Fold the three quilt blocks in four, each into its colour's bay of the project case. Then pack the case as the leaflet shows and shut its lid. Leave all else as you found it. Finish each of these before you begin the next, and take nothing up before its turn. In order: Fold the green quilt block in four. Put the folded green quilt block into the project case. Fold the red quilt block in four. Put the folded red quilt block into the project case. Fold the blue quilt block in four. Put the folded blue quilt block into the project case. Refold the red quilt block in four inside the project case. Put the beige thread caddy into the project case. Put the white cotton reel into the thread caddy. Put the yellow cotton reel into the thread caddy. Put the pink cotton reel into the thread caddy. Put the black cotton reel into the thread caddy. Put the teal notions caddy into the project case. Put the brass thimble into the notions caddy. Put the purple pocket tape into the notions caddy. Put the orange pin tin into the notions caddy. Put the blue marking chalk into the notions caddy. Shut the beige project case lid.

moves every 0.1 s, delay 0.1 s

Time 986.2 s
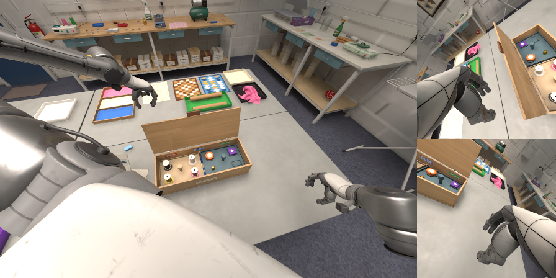C552 R608643293500600492501508600051t513517634i525585635m506585635r489543571e652535219 L426608386480598499421483441042t514478634i525420636m507420635r489457571e377507309 E530553

L478500503502491502500
L469501504502486502500
L467502504502483501500
L467503503502483501500
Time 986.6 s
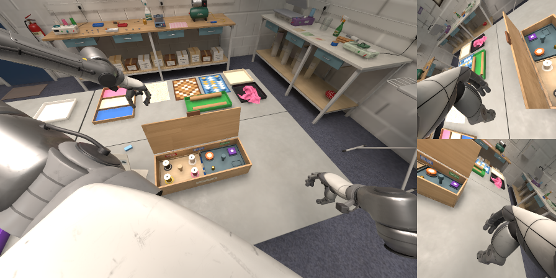C552 R608643293500600492501508600051t513517634i525585635m506585635r489543571e652535219 L416609388478598498431483429042t514478634i525420636m507420635r489457571e378504307 E530553

L467504503502483501500
L468505503502483501500
L468506502502483501500
L469506501502483501500
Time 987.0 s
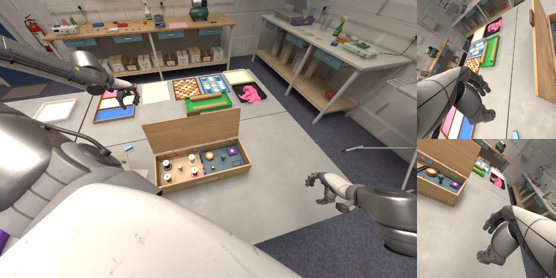C552 R608643293500600492501508600051t513517634i525585635m506585635r489543571e652535219 L402611390478597494452484414042t514478634i525420636m507420635r489457571e379502306 E530553

L470507500503483501500
L471508501503483501500
L473510501502483501500
L474510500502483501500
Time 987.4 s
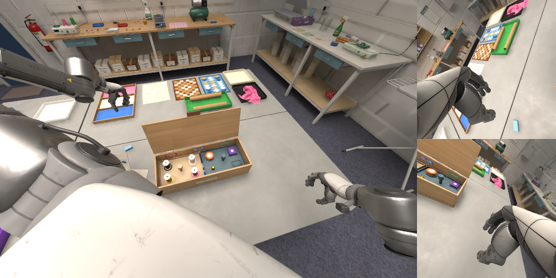C552 R608643293500600493501507600051t513517634i525585635m506585635r489543571e653535219 L389615391479597492475487404042t514478634i525420636m507420635r489457571e377504305 E530553

L475510500502483501500
L476511499502483501500
L478512498502483501500
L480513497502483501500
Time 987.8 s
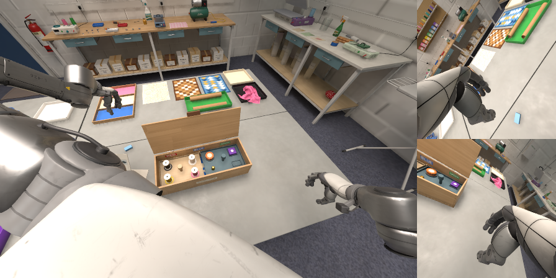C552 R608643293500600492501508600051t513517634i525585635m506585635r489543571e653535219 L378620391480597489500489401042t514478634i525420636m507420635r489457571e375508306 E530553

L481515498503483501500
L483519498503483500500
L483523497503483500500
L484527496503483500500
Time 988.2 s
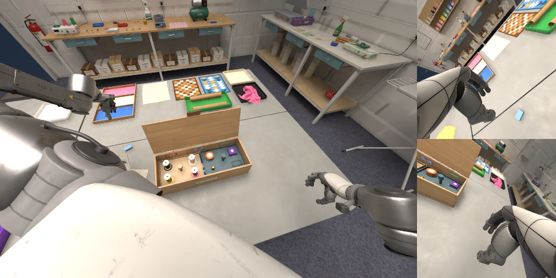C552 R608643293500600493501507600051t513517634i525585635m506585635r489543571e653535219 L370628391484598487526492404042t514478634i525420636m507420635r489457571e374513309 E530553

L485529496504483500500
L486531495504483500500
L486533495503483500500
L488531495503485500500
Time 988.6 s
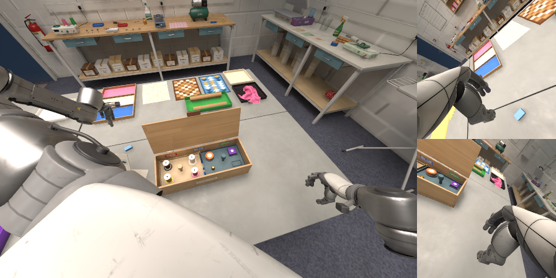C552 R608643293500600492501508600051t513517634i525585635m506585635r489543571e653535219 L364642390487599488550496413042t514478634i525420636m507420635r489457571e374522314 E530553

L492525496503488500500
L495516496502492501500
hold
hold
